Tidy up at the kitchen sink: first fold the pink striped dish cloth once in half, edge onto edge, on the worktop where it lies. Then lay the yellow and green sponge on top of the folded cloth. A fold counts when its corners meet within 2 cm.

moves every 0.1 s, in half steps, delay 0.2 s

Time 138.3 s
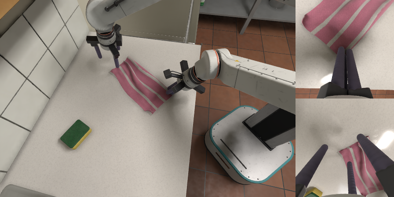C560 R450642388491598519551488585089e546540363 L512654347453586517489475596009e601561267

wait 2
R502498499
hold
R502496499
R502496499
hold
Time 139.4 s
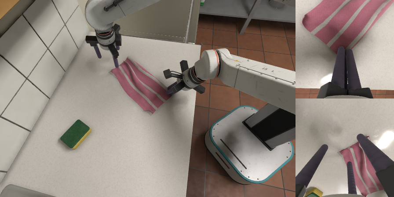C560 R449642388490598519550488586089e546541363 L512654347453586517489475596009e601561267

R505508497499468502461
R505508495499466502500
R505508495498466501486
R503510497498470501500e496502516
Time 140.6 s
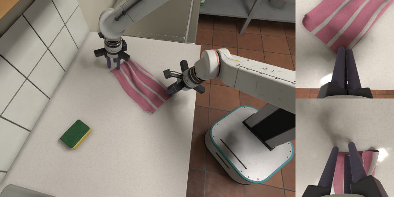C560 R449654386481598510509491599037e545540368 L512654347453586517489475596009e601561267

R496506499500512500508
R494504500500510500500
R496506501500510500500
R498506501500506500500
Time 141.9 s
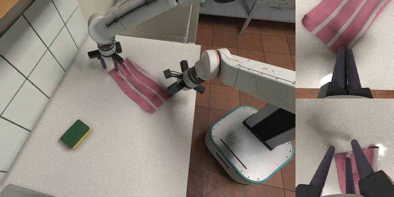C560 R447653385492597521520481596045e542548364 L512654347453586517489475596009e601561267

R514502498511532489500
R516502500505534495500
R516504500499536502504
R516506500494534510500
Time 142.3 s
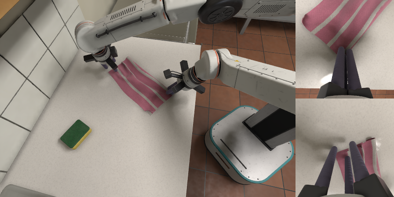C560 R448653384507595531536469588039e539562362 L512654347453586517489475596009e601561267

R515506500493532514507
R514508498494530516500
R512510497493524519513
R509508504495508514500
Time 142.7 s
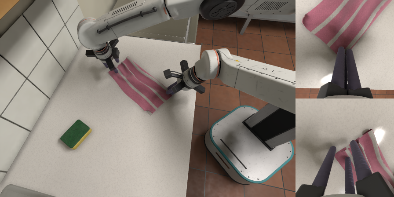C560 R450653384505597525559477577046e540559363 L512654347453586517489475596009e601561267

R509506512498494507516
R510504516499488504500
R512504515501488502517
R513504517502488499500
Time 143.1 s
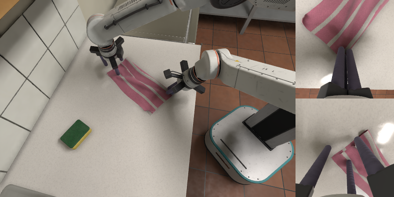C560 R451653385496598520563487577074e543549361 L512654347453586517489475596009e601561267

R510504516500490500516
R511504518500492500500
R510504516502492499513
R510502516503494497500
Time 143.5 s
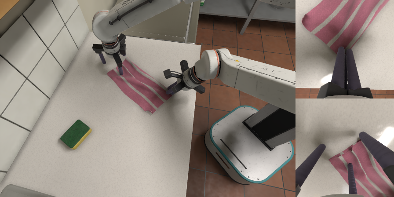C560 R453653388493598519557488581103e544545362 L512654347453586517489475596009e601561267

R509504512501496498500
R509504510
hold
hold
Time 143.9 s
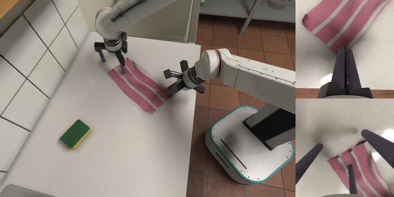C560 R454653391492598518553489584114e545543364 L512654347453586517489475596009e601561267

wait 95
R505476503 L505478497
R508454500503498497490e508488490 L510454491e506480484
R518446483502490499500 L520438476e512468468
R531456461499482502477 L534438456e520458451
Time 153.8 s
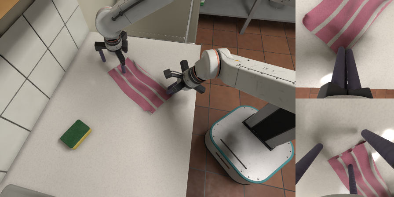C560 R454652391492598519553488584114e545542364 L512652347453587517489475596009e602560267

R541474445497476503500 L543446437e526460435
R547490436497470503484 L548460425e532464425
R546500434497466503500 L551468420e537468422
R546500432496466501485 L551468420e542470424
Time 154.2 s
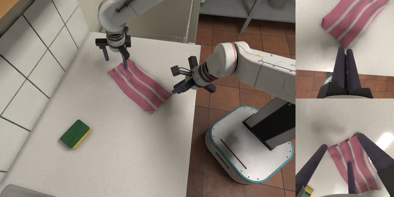C560 R460643382488598516540490591086e554528358 L519639336452586517489475596009e608548251

R546500434496468501500 L551468420e546472425
R548498433495468503485 L551466420e550476426
R550498433495466503500 L552466417e555480427
R550498431495466503486 L552468417e558484430
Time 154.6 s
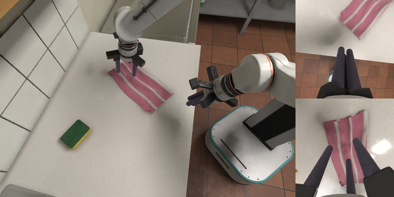C560 R469644369483598511518492598063e559522356 L528633321452586517489474596009e616542238

R548498431494468502500 L550468418e562486431
R548500433496468501485 L551468420e565492435
R548500433495466503500 L551468420e570496436
R548500433495468503491 L551468422e573498441
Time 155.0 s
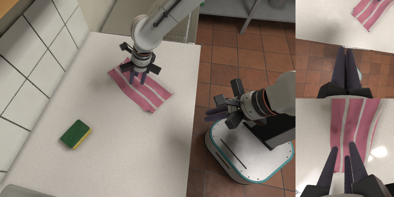C560 R479644354479598502493496600036e566514356 L539625303452586517489475596009e630536222

R541506443496472501500 L544470432e566500451
R532516456496478501500 L535478447e550504464
R518532476496488501500 L519488470
R506544492
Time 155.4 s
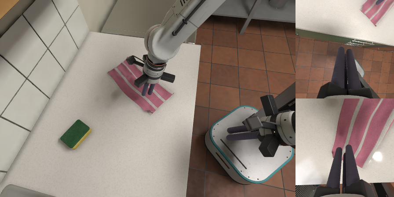C560 R489645339477597494469498595013e569511357 L549618286452586517489475596009e646535209

R501540502 L500500500
R501530502500500500511
R499512496506500500500
R500504492510500499524
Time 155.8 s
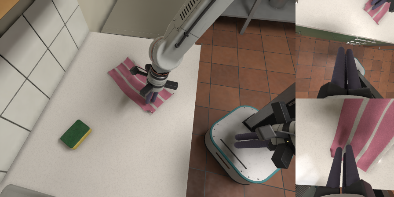C560 R490653336478597492464500593013e565514358 L551617282453587517489475596009e650535206

R495504489510500497500
R495506491508500498515
R493504489506500498500
R495506491506500498513
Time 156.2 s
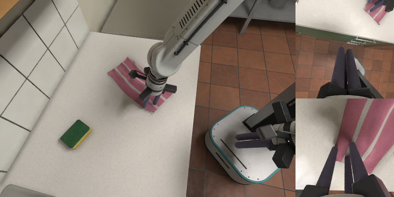C560 R489654334478598497464494593037e566517351 L551617282453587517489475596009e650535206

R494504491504502501500
R496506493504502501500
R497506495504500501500
R499506498504500499500
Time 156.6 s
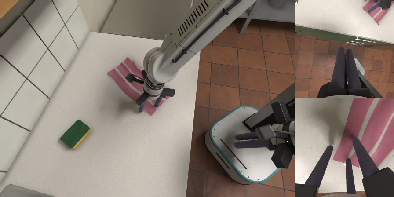C560 R488654332479598502464490593061e567519345 L551617282453587517489475596009e650535206

R502508501504500499500
hold
hold
R502508501
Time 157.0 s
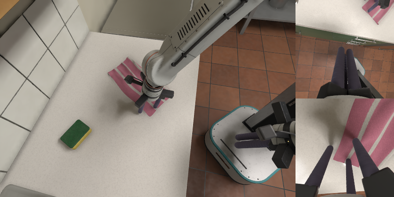C560 R487654331479598504464489592061e567520343 L551617282453587517489475596009e650535206

hold
L497500503
hold
hold
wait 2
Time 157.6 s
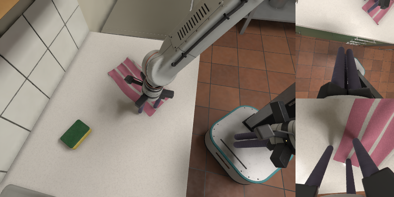C560 R487654331479598504464489592061e567520343 L551617282453587517489475596009e649535207

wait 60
R502480501
R500454500502502499503
R488442495494506502500
R477448490486510502506
R462466483479516499500
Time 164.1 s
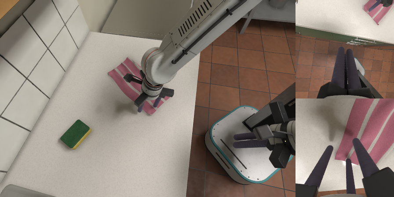C560 R487649331480598504464488593062e569517343 L550617282453587517489475596009e649535207

R450486476473520499504
R445494473471520500500
R447494473471520500503
R449490472469520500500
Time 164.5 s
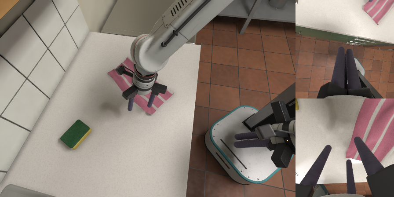C560 R479642327479598492475503597072e565517352 L551617282453587517489475596009e649535207

R450490474469520500504
R448490475469522500500
R446490475471522500504
R445490473471520502500
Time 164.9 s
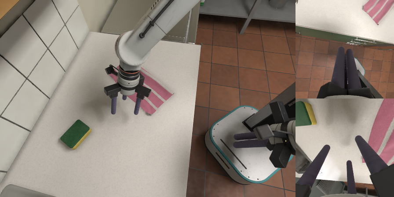C560 R466641321478594474490525596079e557522362 L551617282453587517489475596009e649535207

R447490473469520502504
R447488473469520500500
R447488473469520500503
R447488473469522502500
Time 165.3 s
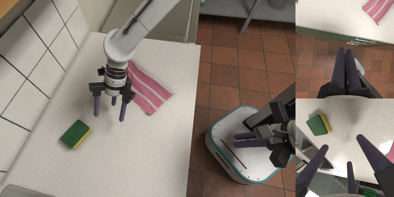C560 R453639316472586458506545589087e550530370 L550617282453587517489475596009e649535207

R448488475469522502504
R448488475469520500500
R446488475469520500504
R446488475469522502500
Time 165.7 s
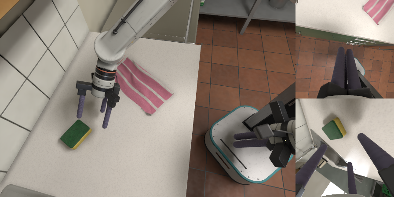C560 R441637310465575445519564574094e544540376 L550617283453587517489475596009e649535207

R448488475471522502500
R457488479475518500500
R469490484480512501500
R483492492488508501500
